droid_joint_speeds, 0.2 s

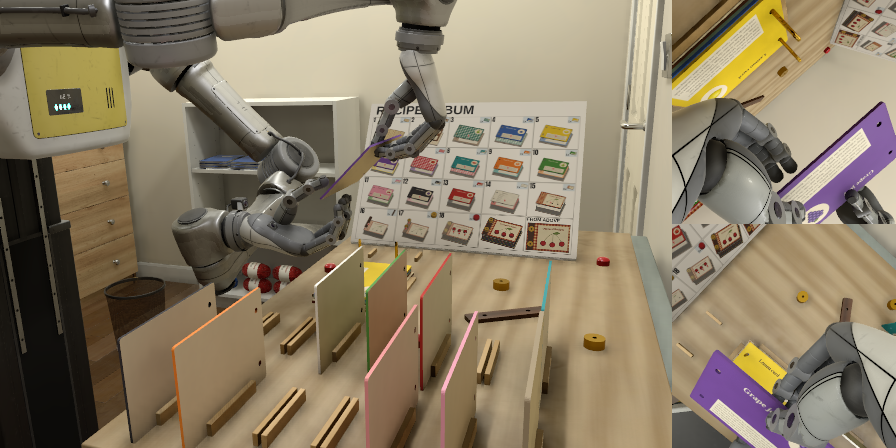R joints 85 20 -60 69 91 -100 60, 642 50 1081, -71 0 -70, 70 12 -71, 0, tips 17 42 134, 24 57 136, 6 56 135, -11 53 131. L joints 44 20 -92 95 -54 -100 -80, 571 13 1011, 71 0 71, -70 -13 70, 27, tips 15 -29 134, 25 -72 135, 7 -72 135, -12 -73 131. Torso joints 773. Base. Camera 912 -821 1198, -36 90 -25, 93 36 -4

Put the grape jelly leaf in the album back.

[0.00, -0.03, -0.01, -0.04, -0.01, 0.00, -0.01, 1.00, 0.000, 0.000, 0.000, 0.000, 0.000, 0.000, 0.000, 0.000, 0.000, 0.000, 0.000, 0.000, 0.00, 0.01, 0.00, 0.00, 0.01, 0.01, 0.02, 0.75, 0.000, 0.000, 0.000, 0.000, 0.000, 0.000, 0.000, 0.000, 0.000, 0.000, 0.000, 0.000, -0.001, 0.000, 0.000, 0.00]
